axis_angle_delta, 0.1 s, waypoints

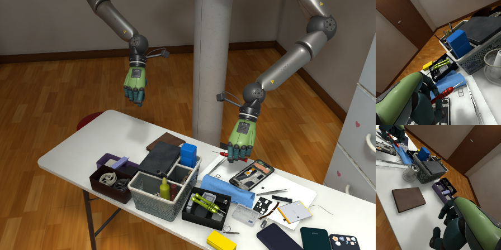R 394 -131 125, 5 1 -100, 93 35 5, 10, tips 18 29 106, 18 65 107, 7 43 74, -10 40 66, -22 39 59. L 504 268 78, 8 0 -100, -100 -1 -8, 0, tips 18 -35 106, 19 -56 107, 6 -45 63, -10 -43 56, -22 -41 51. Camera 1317 447 811, -75 -31 -59, -39 92 1

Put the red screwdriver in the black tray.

right position: 0.0 0.1 0.0; gripper: 1.1; thumb: 0.0 -0.1 0.0; index: 0.0 0.0 0.0; middle: 0.0 0.0 0.0; ring: 0.0 0.0 0.0; little: 0.0 0.0 -0.1
left position: 2.2 0.3 0.1; rotation: -0.02 0.03 1.00 1.4; gripper: 0.0; thumb: 0.1 -0.5 -0.2; index: 0.1 0.6 -0.3; middle: 0.0 0.1 0.0; ring: 0.0 0.0 0.0; little: 0.0 0.0 0.0
